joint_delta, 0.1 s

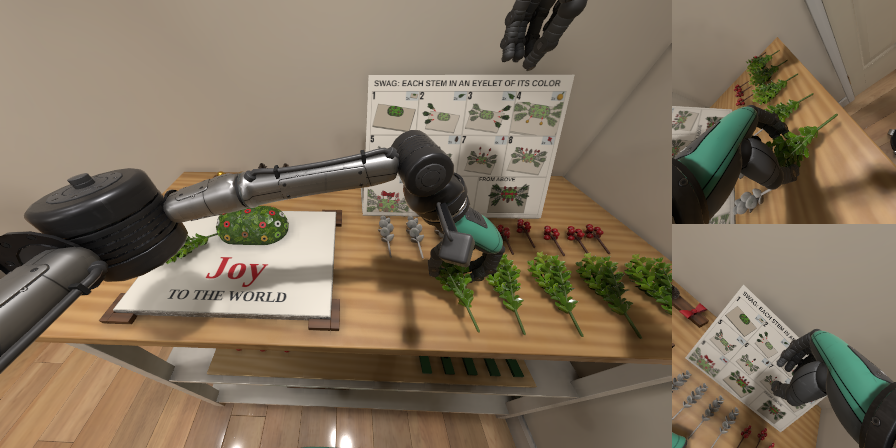R joints 108 45 -44 90 68 -101 24, 600 -240 1121, 9 2 -100, 98 16 9, 22, tips 15 29 125, 21 65 125, 4 66 125, -12 66 122, -28 68 109. L joints 99 9 -82 95 86 -61 -8, 434 -186 849, 4 0 -100, 1 100 0, 38, tips 14 -17 124, 24 -71 125, 6 -69 125, -10 -40 62, -21 -40 56. Torso joints 131. Base. Head 2 28. Camera 214 3 1167, 72 3 -69, 3 -100 -1

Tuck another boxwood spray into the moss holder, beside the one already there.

R499500500500500501500500t500500500i500500501m500500500r500500500l500500500 L521498508497520490502485t501488498i499508498m500506498r500500498l500500499
